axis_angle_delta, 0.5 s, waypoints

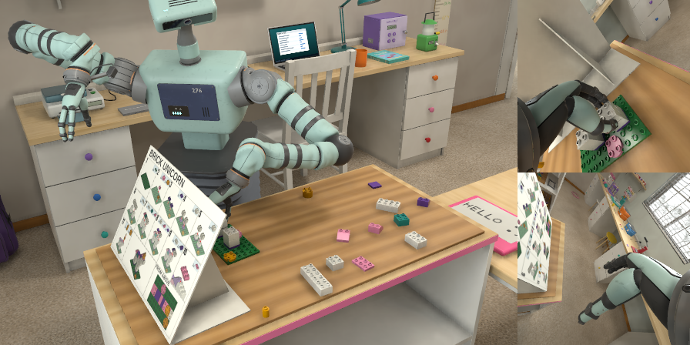R 515 -152 333, 3 0 -100, 100 0 3, 81, tips 13 -10 103, 18 89 104, 3 89 105. L 455 174 59, 3 -3 -100, -70 72 -4, 26, tips 13 -20 104, 20 -59 105, 5 -59 104. Base. Camera 1596 545 797, -87 -20 -45, -20 98 -4

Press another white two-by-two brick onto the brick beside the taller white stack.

right position: 0.0 0.0 0.0; rotation: -0.98 0.21 0.00 0.1; thumb: 0.0 0.0 0.0
left position: 0.0 0.1 -0.7; rotation: 0.56 0.80 0.21 0.2; gripper: 1.1; thumb: 0.2 -2.0 -0.6; index: -0.1 1.0 -0.2; middle: 0.0 0.9 -0.2
base: 0.0 0.0 0.0
